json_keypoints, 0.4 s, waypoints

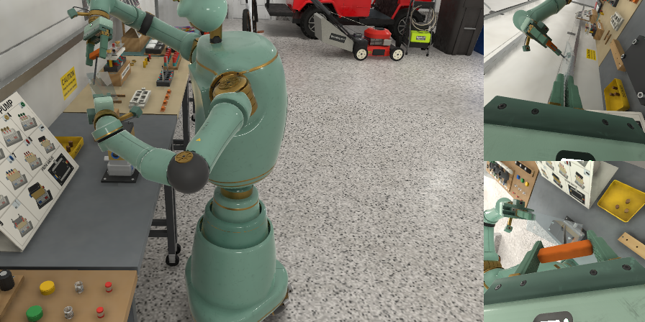R 457 -134 1189, 14 61 -78, 55 -70 -45, 79. L 444 60 1119, 15 -98 11, 2 -11 -99, 5. Base. Camera 342 1269 1567, -24 -84 -49, -97 25 4
{"right": {"points": [439.9, -207.5, 1282.8, 429.4, -99.3, 1211.9, 484.0, -168.9, 1166.9]}, "left": {"points": [426.2, 177.5, 1105.1, 443.9, 58.2, 1106.2, 443.5, 60.9, 1130.8]}, "base": [0.0, 0.0, 0.000]}

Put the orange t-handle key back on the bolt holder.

{"right": {"points": [438.0, -214.2, 1292.5, 430.1, -109.5, 1219.1, 479.3, -172.4, 1178.7]}, "left": {"points": [426.1, 177.3, 1105.1, 443.7, 58.3, 1109.0, 443.4, 60.6, 1128.9]}, "base": [0.2, 0.0, 0.000]}
